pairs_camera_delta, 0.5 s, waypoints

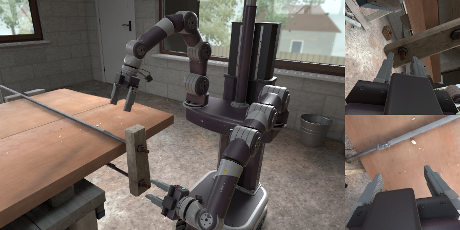R -205 -40 990, -30 95 11, -66 -29 69, 94. L -66 251 849, -78 -24 57, 32 -95 4, 40. Camera 1202, 1 -93 -38

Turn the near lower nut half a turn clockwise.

R: position x=+0 y=+1 z=+0 | L: position x=-28 y=-9 z=+22 rotation rx=-0.6 ry=-0.5 rz=-0.2
